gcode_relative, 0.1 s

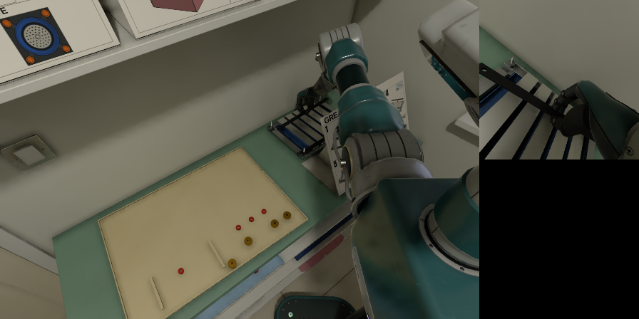R 59 -792 913, -4 6 -100, 65 -76 -7, 6, tips 17 35 124, 25 56 125, 9 57 125, -10 43 56, -21 41 51. Base. Camera 259 112 1649, 8 -65 -76, -100 -4 -7

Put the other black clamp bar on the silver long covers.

G91 G1 X2.6 Y-3.9 Z-0.4 A-0.8 B-0.5 C0.1 S0.0
